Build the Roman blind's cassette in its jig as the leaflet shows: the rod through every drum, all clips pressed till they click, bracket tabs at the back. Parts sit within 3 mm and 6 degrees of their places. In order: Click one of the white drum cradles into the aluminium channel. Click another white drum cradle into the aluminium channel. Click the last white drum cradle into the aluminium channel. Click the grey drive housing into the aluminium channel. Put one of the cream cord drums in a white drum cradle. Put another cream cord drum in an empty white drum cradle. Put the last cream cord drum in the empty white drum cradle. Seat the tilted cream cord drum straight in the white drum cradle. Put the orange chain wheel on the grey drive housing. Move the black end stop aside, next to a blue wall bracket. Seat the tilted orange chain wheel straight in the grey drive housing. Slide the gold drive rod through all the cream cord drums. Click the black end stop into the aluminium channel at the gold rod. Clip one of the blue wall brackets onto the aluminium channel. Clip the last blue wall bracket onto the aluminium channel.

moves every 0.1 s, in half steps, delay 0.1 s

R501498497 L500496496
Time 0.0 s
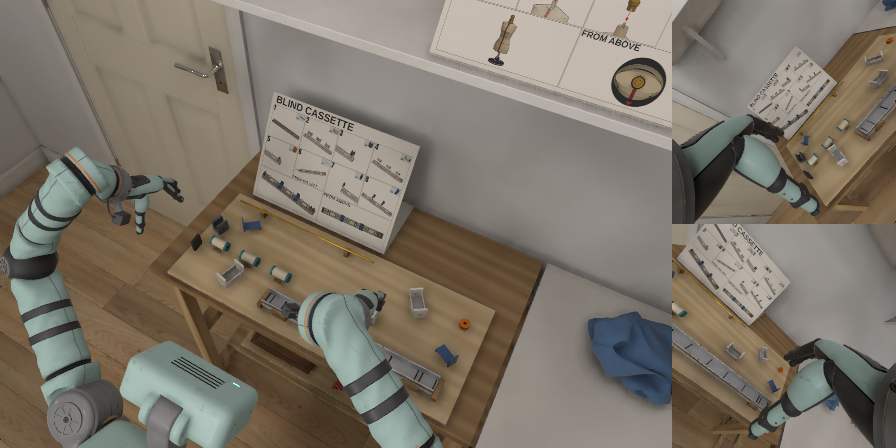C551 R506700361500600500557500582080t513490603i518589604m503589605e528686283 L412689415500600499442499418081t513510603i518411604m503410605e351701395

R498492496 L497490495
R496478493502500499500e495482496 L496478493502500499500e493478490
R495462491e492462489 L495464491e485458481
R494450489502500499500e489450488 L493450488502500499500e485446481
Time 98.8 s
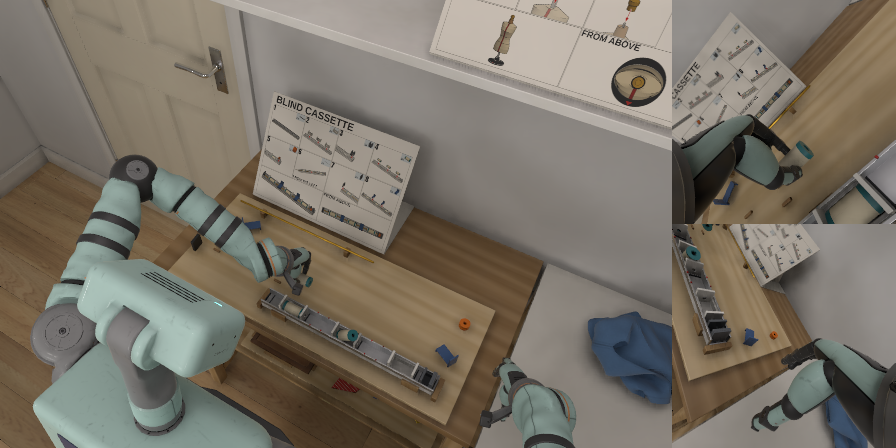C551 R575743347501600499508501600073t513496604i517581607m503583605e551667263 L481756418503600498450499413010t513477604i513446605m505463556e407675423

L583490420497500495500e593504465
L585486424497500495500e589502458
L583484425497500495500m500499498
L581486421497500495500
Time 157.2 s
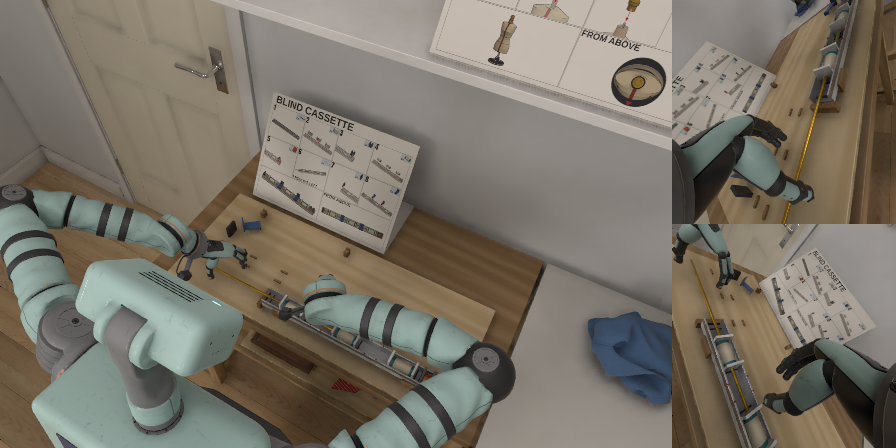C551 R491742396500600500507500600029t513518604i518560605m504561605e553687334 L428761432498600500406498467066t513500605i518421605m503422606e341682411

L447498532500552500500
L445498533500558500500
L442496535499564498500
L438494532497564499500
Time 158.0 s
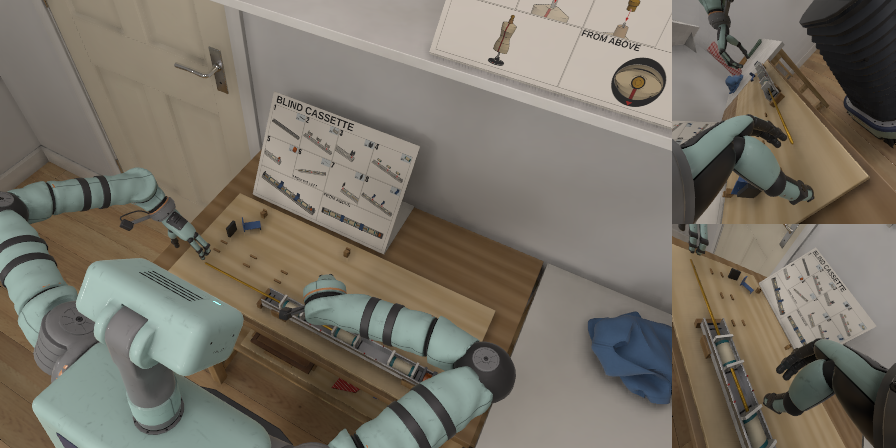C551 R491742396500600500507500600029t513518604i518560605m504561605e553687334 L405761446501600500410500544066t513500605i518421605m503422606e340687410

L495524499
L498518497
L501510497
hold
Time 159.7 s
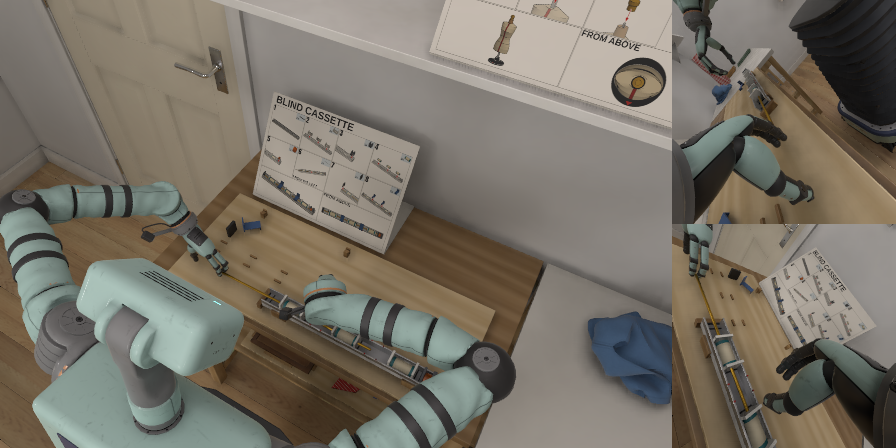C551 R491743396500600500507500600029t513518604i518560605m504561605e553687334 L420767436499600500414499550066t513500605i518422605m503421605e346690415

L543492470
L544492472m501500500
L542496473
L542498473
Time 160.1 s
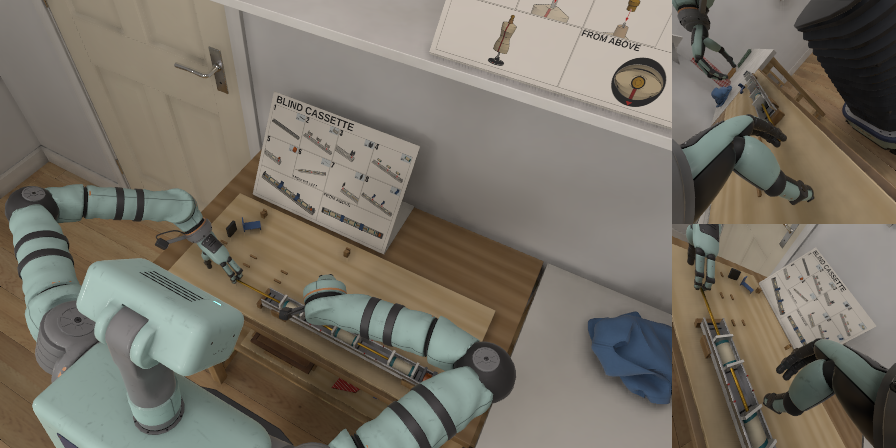C551 R491742396500600500507500600029t513518604i518560605m504561605e553687334 L428766431499600500414499550066t513500605i517422605m503421605e349690417

L543498474
L542498473i501499500m500500501
L542496473
L540496474e534498515
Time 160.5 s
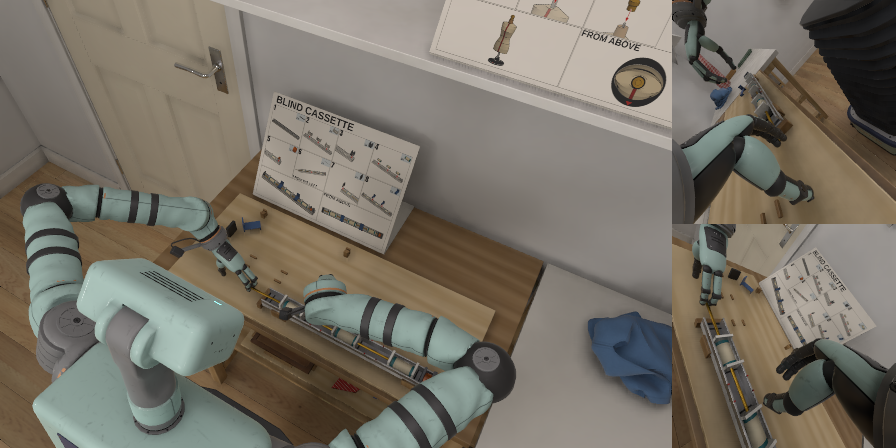C551 R491743396500600500507500600029t513518604i518560605m504561605e553687334 L438766426499600500414499550066t513500605i518422605m504421605e355692420

L540496474
L537496476
L528496481i499500500
L521496485
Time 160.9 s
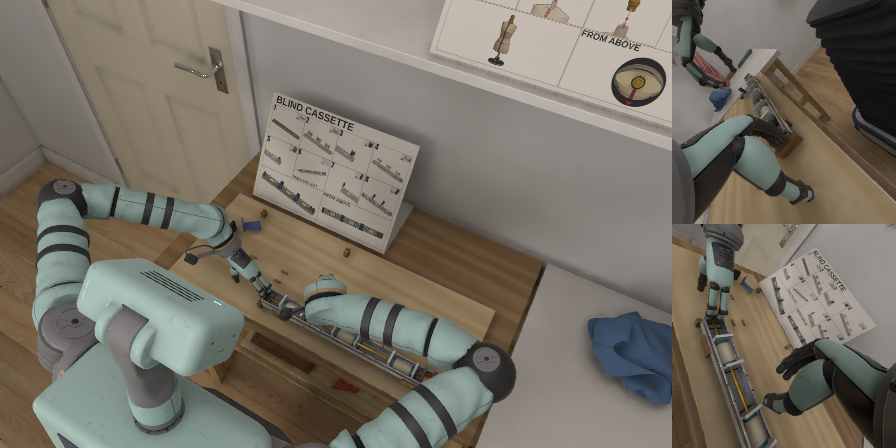C551 R491743396500600500507500600029t513518604i518560605m504561605e553687334 L446766421499600500414499550066t513500605i518421605m504421606e361691423

L514498489
L508498490m500500499
hold
L501498497
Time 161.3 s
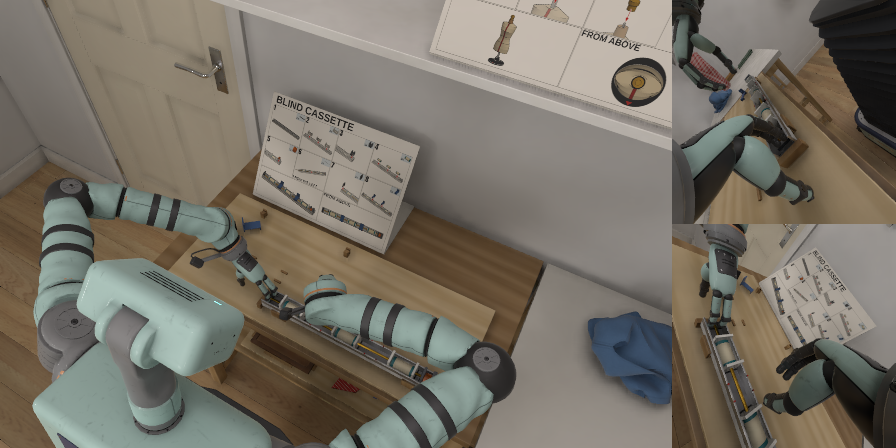C551 R491743396500600500507500600029t513518604i518560605m504561605e553687334 L449766419499600500414499550066t513500605i518422605m503422605e364692424

hold
hold
R523500484 L496496500
R544504472 L490492503m500499501
R541512471 L491484501
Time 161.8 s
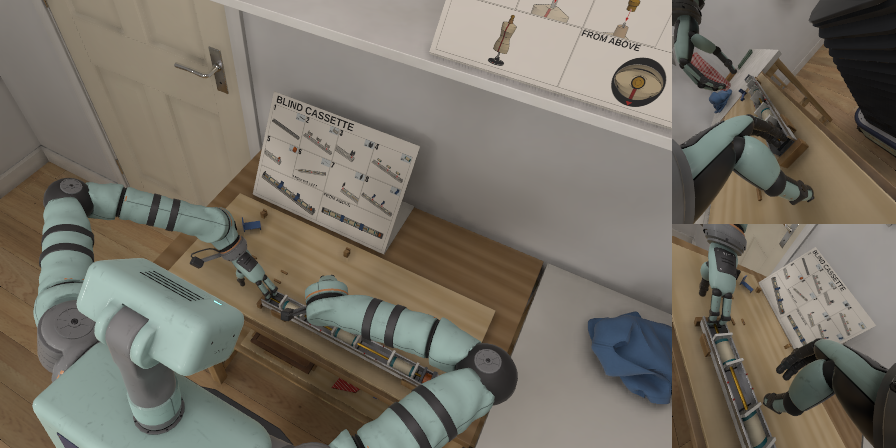C551 R493743395500600500507500600029t513518604i518560605m504561605e554687331 L448766420499600500414500550066t513500605i517422605m503422605e364692424

R529518478 L495476499
R514512489 L497462499m500501500
L499454503500496500500
R499498498 L492462519500480500500
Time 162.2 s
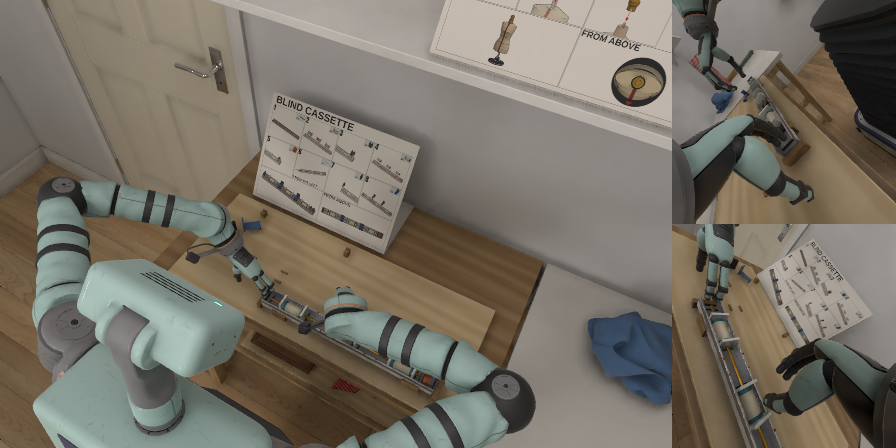C551 R500746391500600500507500600029t513518604i518560605m504561605e558690324 L447760420499600500413499550066t513500605i517422605m503421606e361688423

L483472538500460500500
L475484552500448500500e472470484
L471492561500440500500e475474485
L472496566501438502500e481480488
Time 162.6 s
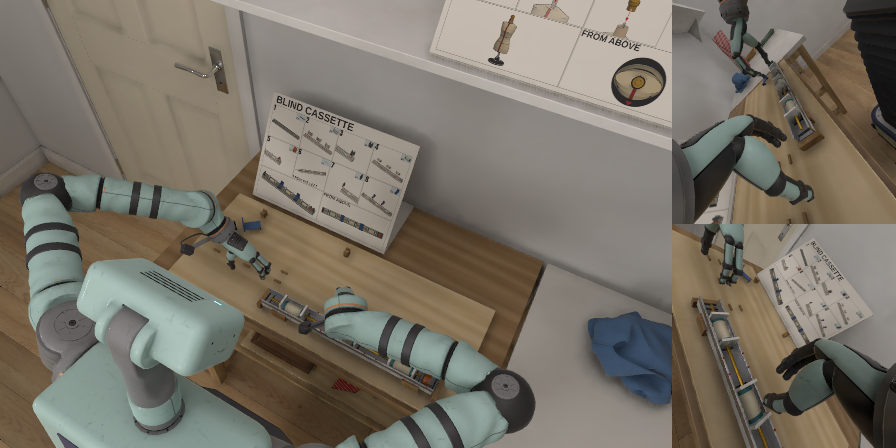C551 R500746391500600500507500600029t513518604i518560605m504561605e558689324 L443755430499600500402499520066t513500605i517422605m503422605e355682419

L474498569501438502500e489482490
L474494569502436499500
L474492566502436499500
L477492567503438501500
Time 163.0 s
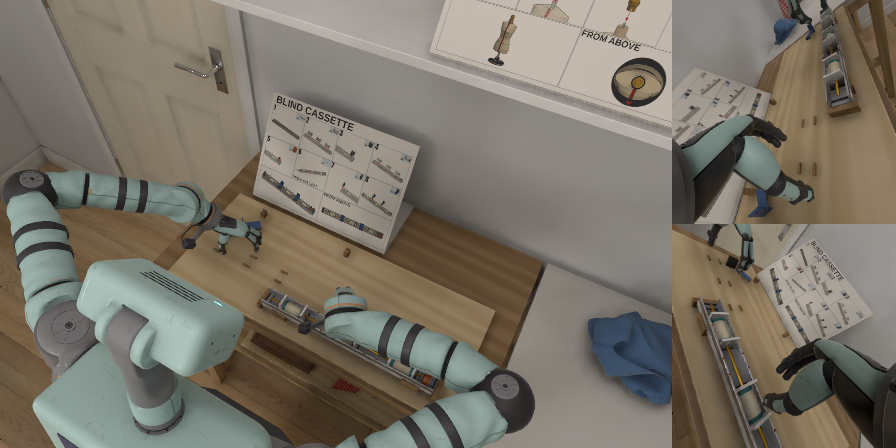C551 R500746391500600500507500600029t513518604i518560605m504561605e558690324 L437755446500600499404499471066t513500605i517422605m503422605e352678417

L477494567501438502500
L475494568501436502500
L475494568503436501500
L477496558503444501500
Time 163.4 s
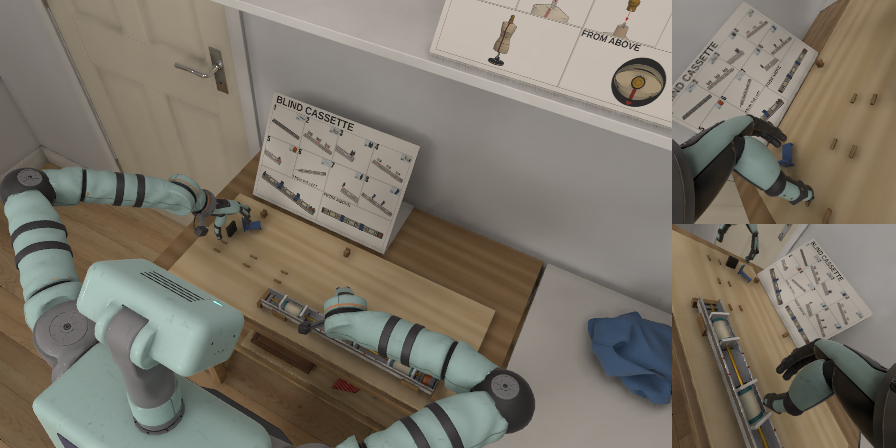C551 R500746390500600500507500600029t513518604i518560605m504561605e558690324 L432754459500600498424498435066t513500605i517422605m503422605e353677417

L480500545503454501500
L487508524503472501500
L495514508
L499508498
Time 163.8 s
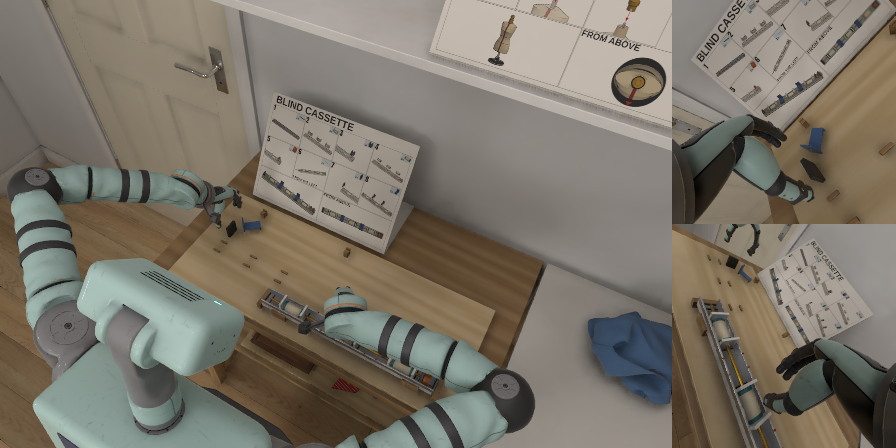C551 R500746391500600500507500600029t513518604i518560605m504561605e558690324 L427756469500600499451499413066t513500605i517421605m503422605e355679419

L500500496501500502500
hold
R501498497
hold
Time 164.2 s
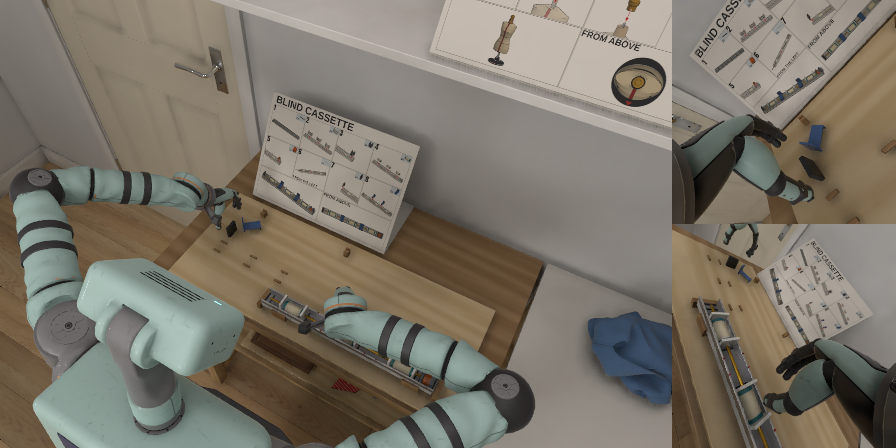C551 R500746390500600500507500600029t513518604i518560605m504561605e558690324 L427757469500600499451499413066t513500605i517422605m503422605e356680419

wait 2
Lt500503500i499497500m500511498
Lt500506500i497493500m500530485
Lt500509499i496491499m501537469
Lt500508498i496493498m502530464
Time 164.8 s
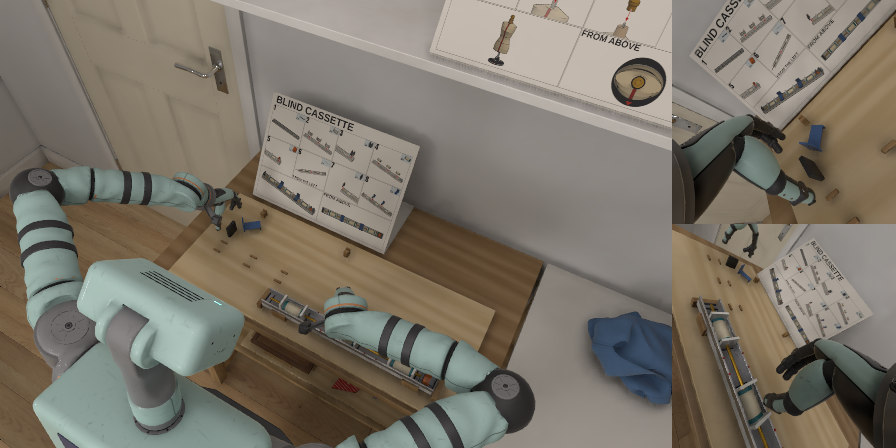C551 R500746391500600500507500600029t513518604i518560605m504561605e558690324 L427757469500600499451499413063t513504605i516416605m503443598e356680419

Lt500505499i498497499m501514474
Lm501504488
Lm500501494
Lm500500496
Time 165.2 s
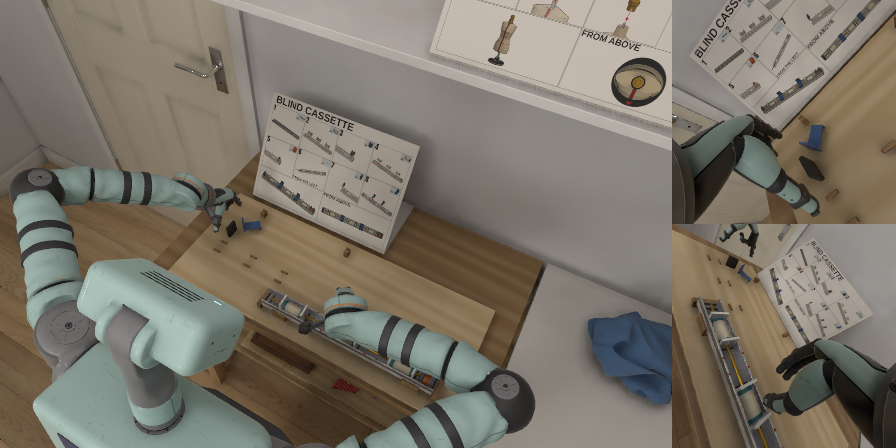C551 R500746391500600500507500600029t513518604i518560605m504561605e558690324 L427757469500600499451499413061t513511603i513412604m505464565e356680419

L499498498t500495501i500506501m500500497
L499502498t500489501i500511501
L501504497t500485501i500511501
L501504497t500487500i500512500
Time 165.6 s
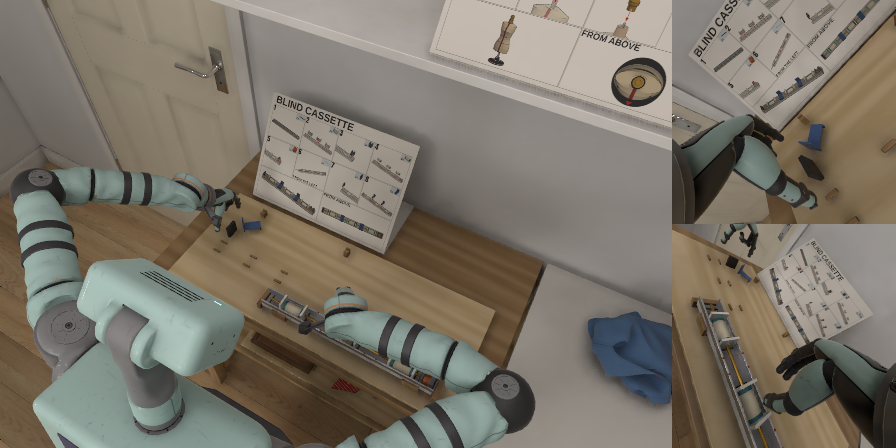C551 R500746391500600500507500600029t513518604i518560605m504561605e558690324 L427758469500600499451499413046t513501605i513422605m505463562e356680419

L501506497t500497500i500502500
L500506496500498500500t500495500i500508500m500500499
L500506496t500496500i500502500m501500500
L501508497t500496500m501500500
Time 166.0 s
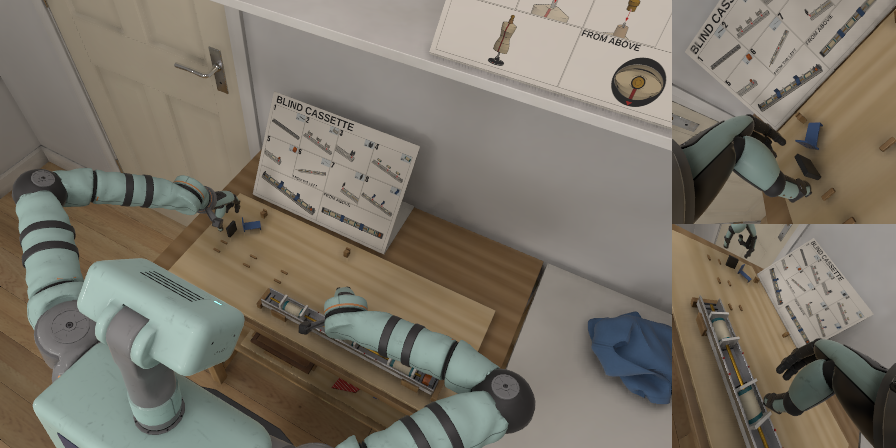C551 R500746391500600500507500600029t513518604i518560605m504561605e558690324 L427760469500600499452499412035t513493605i513429605m505463562e356681420

L501510497t500490500i500508500m500500499
L501516497t500501500i500501500m499500500
L502516499t500494500i500507500m499500499
L500514500t500502500i500498500m500500501
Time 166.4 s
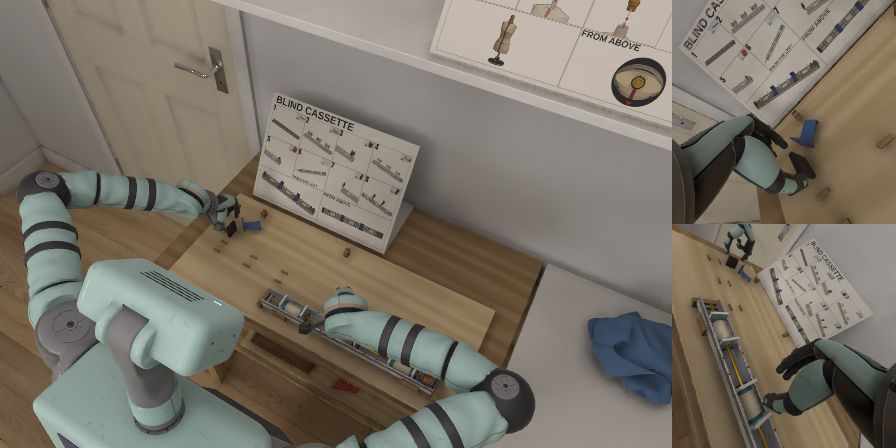C551 R500746391500600500507500600029t513518604i518560605m504561605e558690324 L427764469499600499452499412029t513489605i513433605m505464562e357683421

L499508498i500498500
hold
L500498496
Lt500501500
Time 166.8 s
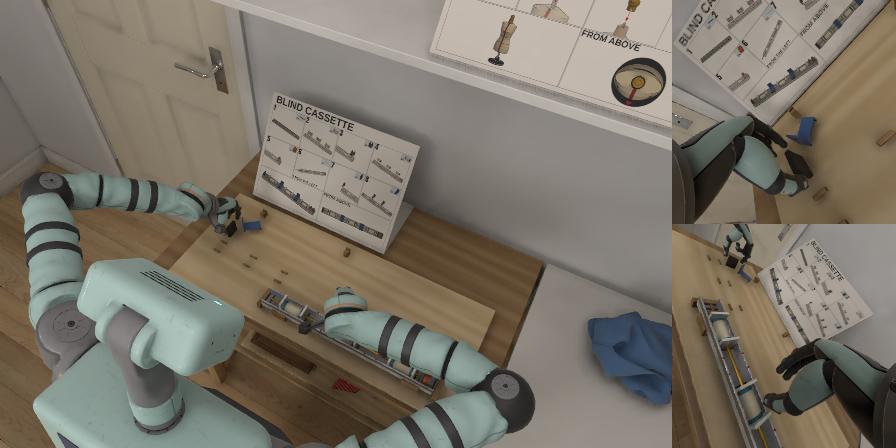C551 R500746391500600500507500600029t513518604i518560605m504561605e558690324 L427765469500600499452499412030t513490605i513431605m505463562e357684421

hold
L501498497t500494500i500506500
L501500497t500488500i500511500
L500500496t500488500i500512500
Lt500497499i500503499
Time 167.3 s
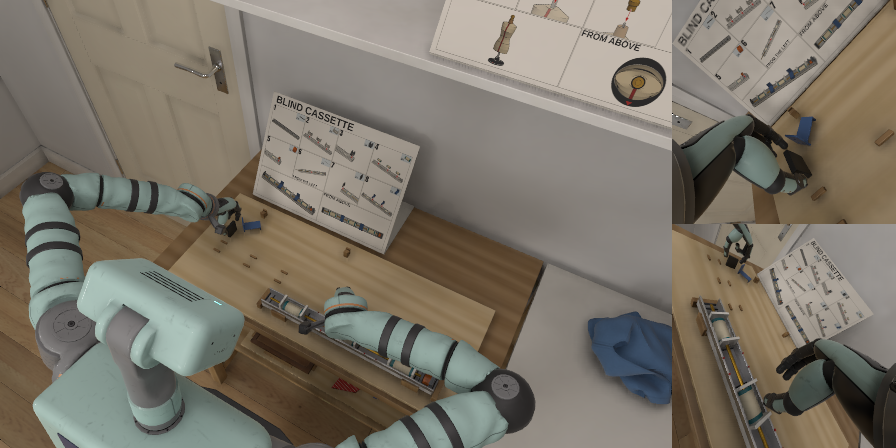C551 R500746391500600500507500600029t513518604i518560605m504561605e558690324 L427765469500600499452499412023t513485605i513436606m505463562e358684421

Lt501493498i501508498m500500498
Lt501486496i502515496m500500497
L499492498t501481495i502518495e508492502
L501480497m500500497
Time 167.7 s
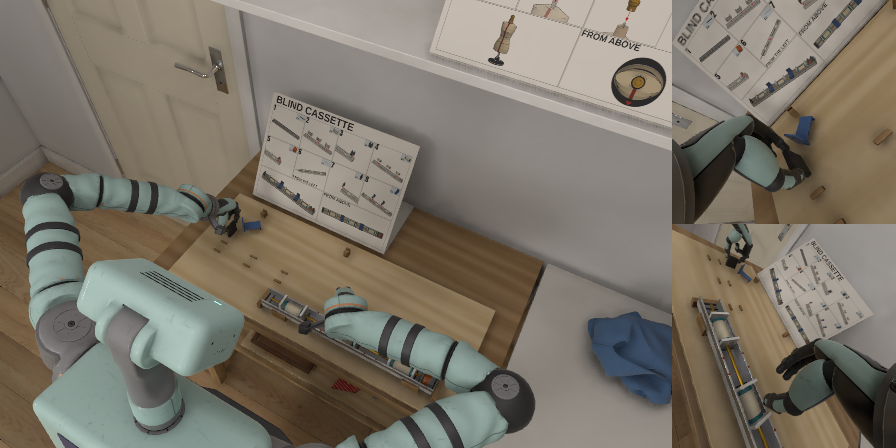C551 R500746390500600500507500600029t513518604i518560605m504561605e558690324 L427766469500600499452499412016t513481604i513441605m505463561e357684421

L503464493i502518495m500500497
L504452488502500499500t502482495
L515454470m500500497
L530466445503500498500
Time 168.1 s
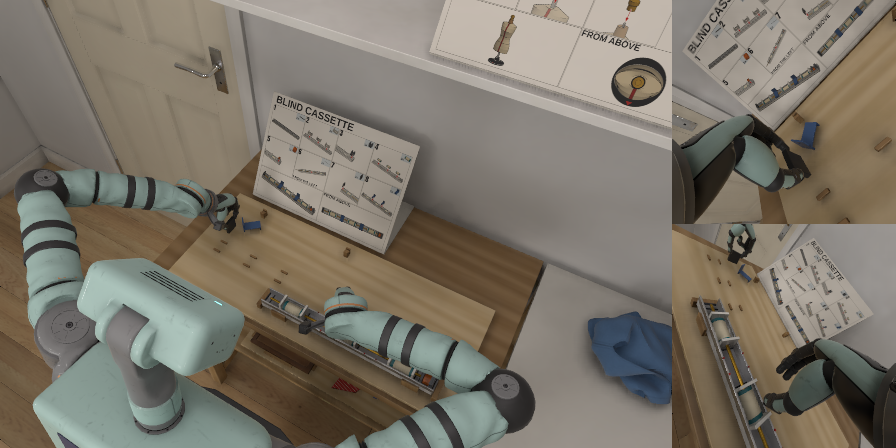C551 R500746391500600500507500600029t513518604i518560605m504561605e558690324 L428758467500600500452500412016t512480604i513442605m505463557e356679419

L542474419505500497500
L550476400507502496500m500500498
L554478391507502496500
L554484388507500496500e553498519
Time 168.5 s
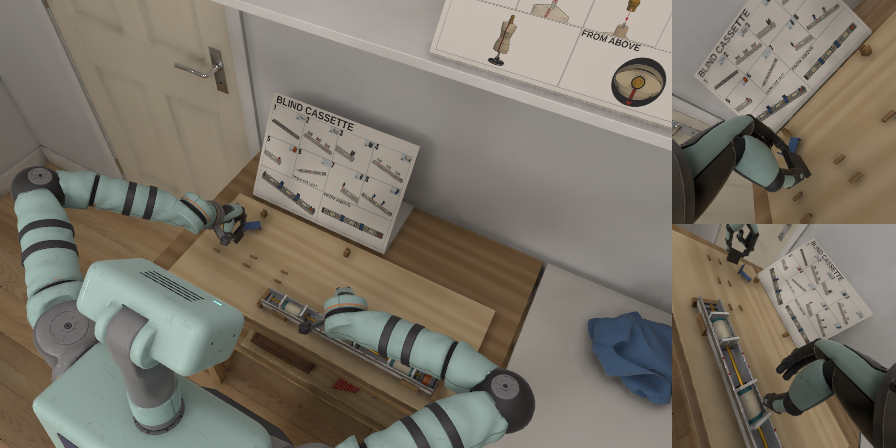C551 R500746390500600500507500600029t513518604i518560605m504561605e558690324 L438753449503600505451505413016t513480604i512441605m505463555e359679420

L554488388507502496500m500499498e569498522
L556488390507502496500e582504524
L550490396507502496500e591504520
L540494411505502497500
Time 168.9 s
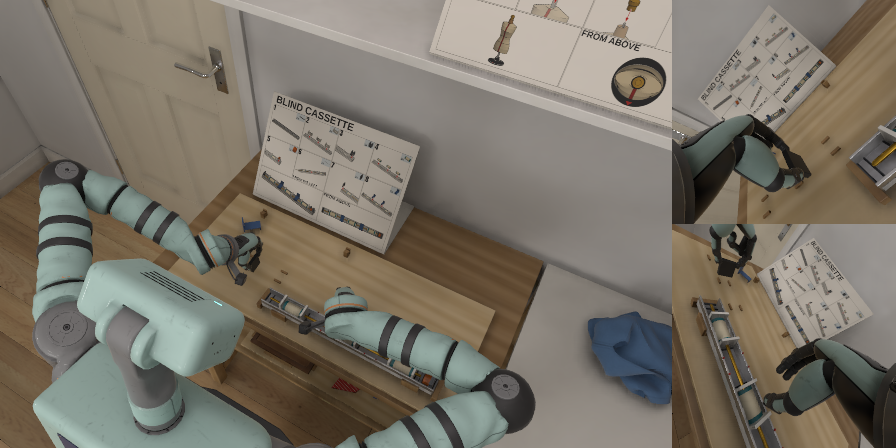C551 R500746390500600500507500600029t513518604i518560605m504561605e558690324 L449750428506599510451511414016t513480604i512441605m505463553e371678424

L526500438503500498500
L510508471
L502508492
L499504498
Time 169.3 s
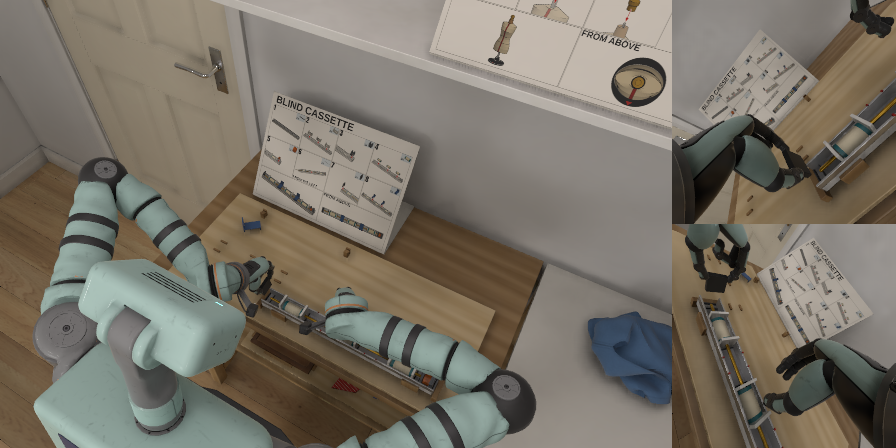C551 R500746390500600500507500600029t513518604i518560605m504561605e558690324 L456751414507599513451515414016t513480604i512441605m505462552e385680426

hold
hold
hold
L499508503499502498500
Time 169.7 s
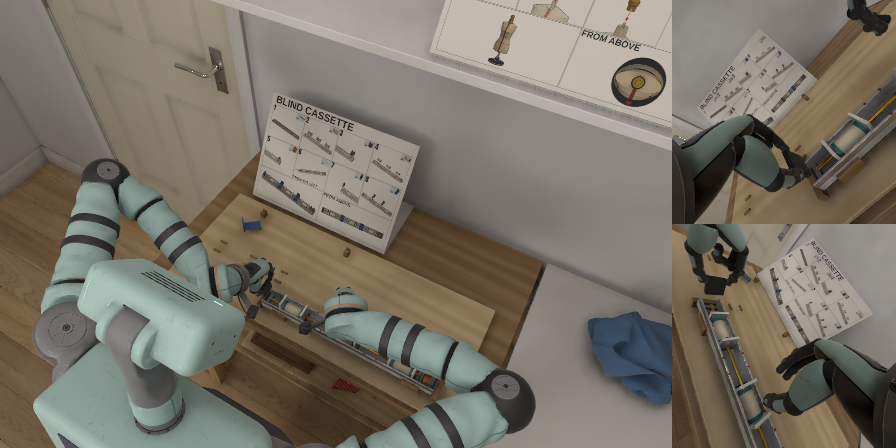C551 R500746390500600500507500600029t513518604i518560605m504561605e558690324 L456752414507599513451515414016t513480604i512441605m505462552e386680426

L499518505499504498500
L498518504
L498512501
L498504497
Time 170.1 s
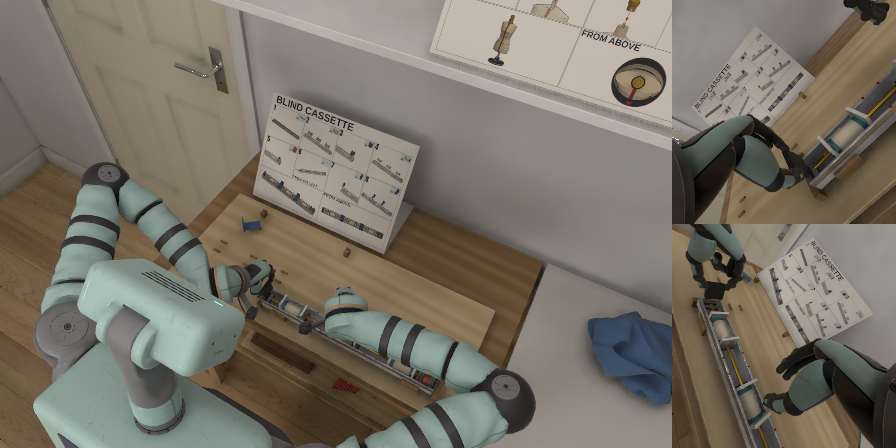C551 R500746390500600500507500600029t513518604i518560605m504561605e558690324 L456756415508599512449514415016t513480604i512441605m505462552e384683427

L496500493
L497502495497500502500
L500502500493500504500
L500504504490500506500
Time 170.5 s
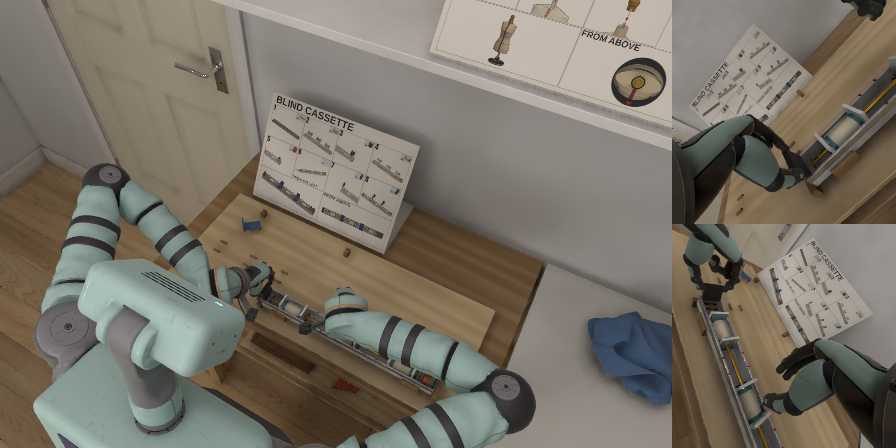C551 R500746390500600500507500600029t513518604i518560605m504561605e558690324 L456757415507599509449512415016t513480604i512441605m505462552e384684427

L501506506486500508500
L504510507486500508500
L506512506487500505500
hold
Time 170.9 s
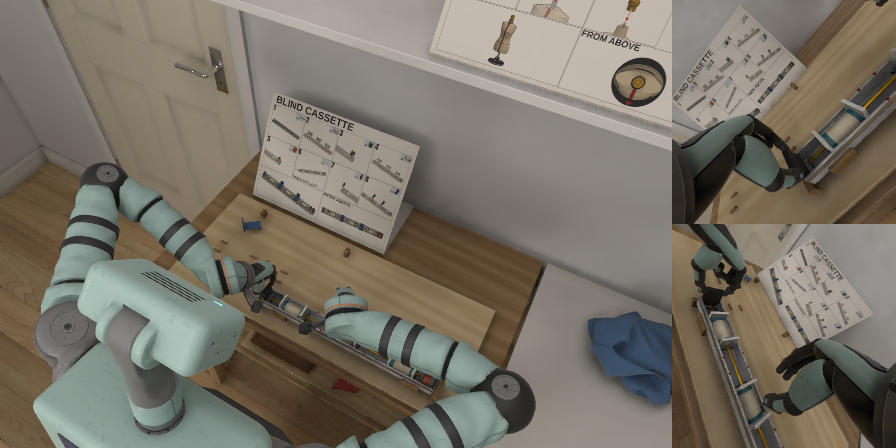C551 R500746390500600500507500600029t513518604i518560605m504561605e558690324 L456759416501600500449501414016t513480604i512442605m505462552e384684427

hold
hold
L501502497
L502506496t500482495
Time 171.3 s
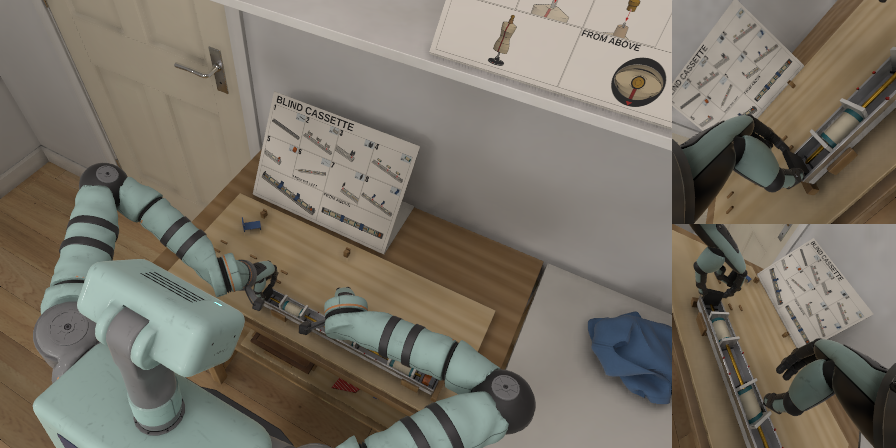C551 R500746390500600500507500600029t513518604i518560605m504561605e558690324 L457760416501600498449499414016t513481604i512442605m505462552e384684427

L501508497
L499508498e507502500
L499508498
L499508498
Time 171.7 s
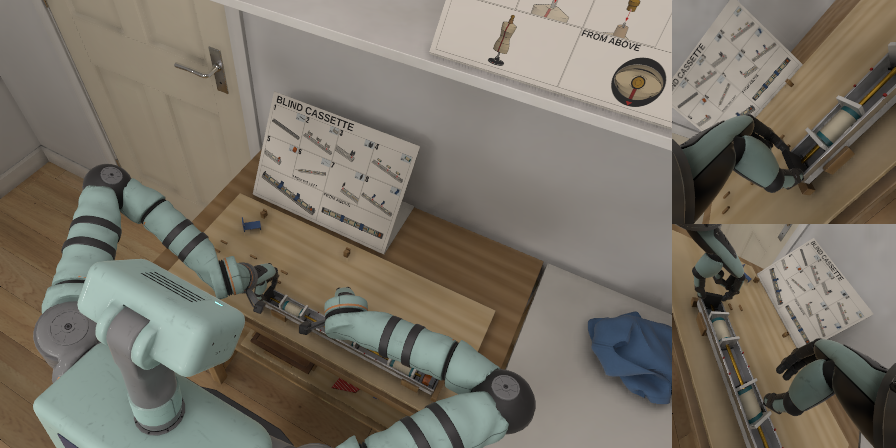C551 R500746390500600500507500600029t513518604i518560605m504561605e558690324 L457762416501600499449499414016t512481604i512442605m505462552e385685427

L497506499
hold
hold
R522502494500492500500t500497500i500503500m500503500 L499502498t501486497i502513497
